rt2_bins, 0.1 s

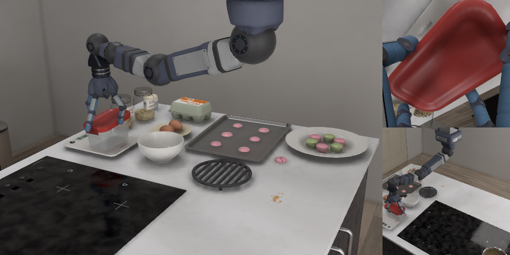R 87 578 107, 6 0 -100, -10 99 0, 91, tips 0 -56 146, 99 0 141, 0 51 146, -101 0 140. Base. Camera -1029 -517 651, 78 52 -35, 56 -83 -1

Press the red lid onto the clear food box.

0 130 128 127 131 129 129 125 128 128 128 128 128 128 128 128 128 128 128 128 128 128 128
